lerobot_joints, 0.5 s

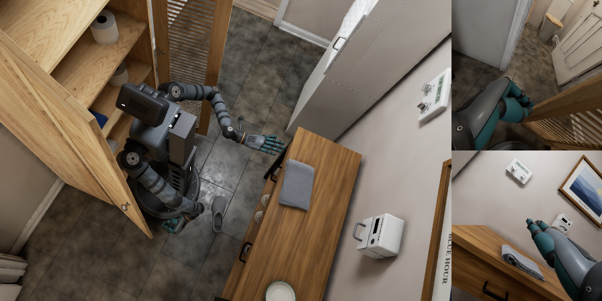R joints -43 43 -128 109 19 -57 -74, -479 -200 899, -76 -5 -64, -64 -4 77, 30, tips 56 104 74, 27 143 96, 4 153 102, -17 144 98, -40 123 85. L joints -60 12 -37 46 -96 -81 -87, -147 299 557, 84 17 -52, 35 -89 29, 0, tips 13 -40 124, 22 -49 125, 5 -50 125, -13 -51 122, -27 -53 109. Torso joints 604. Camera -346 549 2402, 4 -39 -92, -91 -39 13
{"right_j1.pos": -43.3, "right_j2.pos": 42.9, "right_j3.pos": -128.4, "right_j4.pos": 109.3, "right_j5.pos": 18.6, "right_j6.pos": -57.1, "right_j7.pos": -73.6, "right_grip.pos": 31, "right_thumb_x.pos": 55.8, "right_thumb_y.pos": 103.5, "right_thumb_z.pos": 74.5, "right_index_x.pos": 26.9, "right_index_y.pos": 143.2, "right_index_z.pos": 96.4, "right_middle_x.pos": 4.4, "right_middle_y.pos": 152.9, "right_middle_z.pos": 102.4, "right_ring_x.pos": -17.2, "right_ring_y.pos": 144.3, "right_ring_z.pos": 97.7, "right_little_x.pos": -39.8, "right_little_y.pos": 122.6, "right_little_z.pos": 85.2, "left_j1.pos": -60.4, "left_j2.pos": 11.7, "left_j3.pos": -36.6, "left_j4.pos": 46.2, "left_j5.pos": -96.2, "left_j6.pos": -80.8, "left_j7.pos": -87.0, "left_grip.pos": 0, "left_thumb_x.pos": 13.3, "left_thumb_y.pos": -40.3, "left_thumb_z.pos": 123.7, "left_index_x.pos": 21.9, "left_index_y.pos": -48.6, "left_index_z.pos": 125.0, "left_middle_x.pos": 4.5, "left_middle_y.pos": -50.0, "left_middle_z.pos": 125.3, "left_ring_x.pos": -12.6, "left_ring_y.pos": -51.0, "left_ring_z.pos": 121.9, "left_little_x.pos": -27.1, "left_little_y.pos": -52.6, "left_little_z.pos": 109.4, "t1.pos": 603.9}

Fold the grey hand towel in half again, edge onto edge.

{"right_j1.pos": -43.4, "right_j2.pos": 42.9, "right_j3.pos": -128.4, "right_j4.pos": 109.3, "right_j5.pos": 18.5, "right_j6.pos": -57.1, "right_j7.pos": -73.5, "right_grip.pos": 31, "right_thumb_x.pos": 55.8, "right_thumb_y.pos": 103.5, "right_thumb_z.pos": 74.5, "right_index_x.pos": 27.0, "right_index_y.pos": 142.5, "right_index_z.pos": 97.2, "right_middle_x.pos": 4.4, "right_middle_y.pos": 152.9, "right_middle_z.pos": 102.4, "right_ring_x.pos": -17.2, "right_ring_y.pos": 144.4, "right_ring_z.pos": 97.6, "right_little_x.pos": -39.7, "right_little_y.pos": 122.0, "right_little_z.pos": 85.0, "left_j1.pos": -59.2, "left_j2.pos": 11.5, "left_j3.pos": -15.6, "left_j4.pos": 38.8, "left_j5.pos": -123.5, "left_j6.pos": -78.2, "left_j7.pos": -100.6, "left_grip.pos": 0, "left_thumb_x.pos": 13.8, "left_thumb_y.pos": -43.2, "left_thumb_z.pos": 122.2, "left_index_x.pos": 22.6, "left_index_y.pos": -50.7, "left_index_z.pos": 125.0, "left_middle_x.pos": 3.7, "left_middle_y.pos": -49.0, "left_middle_z.pos": 124.8, "left_ring_x.pos": -12.6, "left_ring_y.pos": -51.6, "left_ring_z.pos": 121.9, "left_little_x.pos": -28.0, "left_little_y.pos": -53.4, "left_little_z.pos": 109.3, "t1.pos": 603.2}
